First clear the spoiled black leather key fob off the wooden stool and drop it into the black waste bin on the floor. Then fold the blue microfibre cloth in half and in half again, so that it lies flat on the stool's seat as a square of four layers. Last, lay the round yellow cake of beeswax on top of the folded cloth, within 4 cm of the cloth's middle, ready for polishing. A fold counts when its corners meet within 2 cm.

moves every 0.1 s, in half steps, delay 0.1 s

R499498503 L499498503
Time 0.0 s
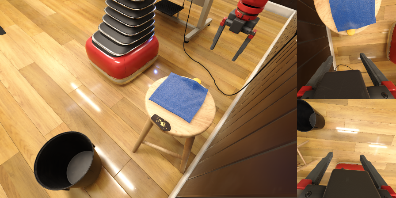C556 R370579376500600500425500566080e374505425 L576590366500600500425500566080e535511390

L492490493
L482480482
L469470466498498501500
L462468457497494499497
L456474449496482500500
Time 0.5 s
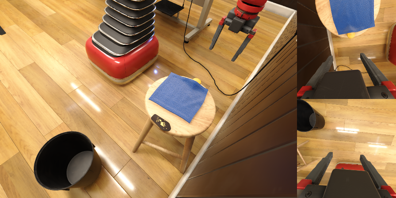C556 R370579376500600500425500566080e374505425 L572586361500600499425500566080e531509388

L451484444493470499494
L448492443491460500500
L446498442491456500500
L448500441491454500500
L448500441490454498496
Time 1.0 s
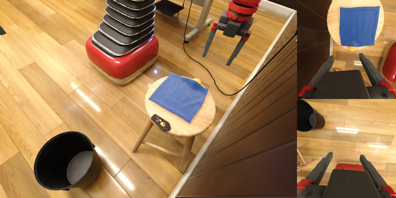C556 R371579376500600500425500566080e374505425 L562585349501600494410504543074e522506382

L448498441488454499500
L448496441488454499497
L449498441488454499500
L448500443488454499500
L448500443490454498500
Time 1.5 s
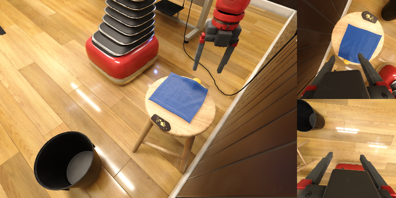C556 R370579376500600500425500566080e374505425 L551585336505599487401506510067e512504378

L450498442488454499495
L448498443488454499500
L448500443488454499500
L450498442490454498500
L450498442490456498495
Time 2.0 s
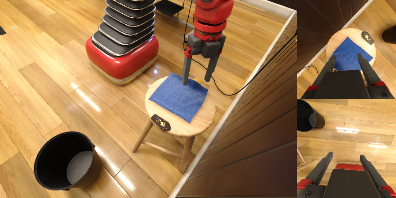C556 R370579376500600500425500566080e374505425 L540586324511598483403506476062e502505373

L450498442488456499500
L448498443488454499500
L448498443488454499500
L448498443489454501496
L453498448489458501500
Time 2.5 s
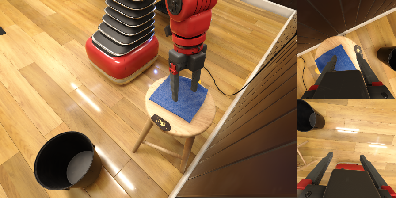C556 R370579376500600500425500566080e374505425 L529586311518596480416504445053e492509367

L458498454489460501500
L465498462491468500500
L472498472493474499500
L480496479495482498500
L488496486496488500500
